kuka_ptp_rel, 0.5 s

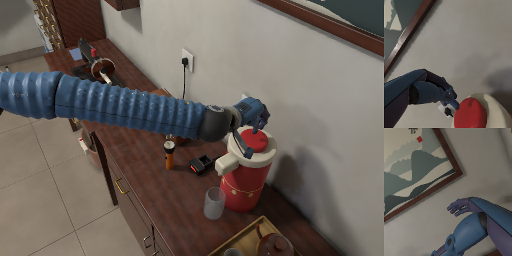R joints 76 18 -7 106 41 -88 87, 802 -171 1373, 44 87 -24, 90 -44 3, 116, tips 15 -27 139, 23 111 142, 6 111 142, -11 111 137. L joints -28 136 35 100 51 -40 87, 898 380 1166, 53 8 -85, -84 -13 -53, 4, tips 15 -31 144, 23 -50 142, 6 -50 142, -10 -51 137. Torso joints 255. Camera 386 22 1722, 43 57 -69, 82 -57 4

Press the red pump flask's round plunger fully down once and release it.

L: PTP_REL {A1 -0.81, A2 -0.39, A3 0.14, A4 0.54, A5 -1.64, A6 -0.25, A7 1.21}
L: GRIP(2.2)
L: SET_thumb({thumb_x -0.1, thumb_y -1.7, thumb_z 0.0})
L: SET_index({index_x -0.1, index_y 0.2, index_z -0.2})
L: SET_middle({middle_x 0.5, middle_y -0.4, middle_z -0.1})
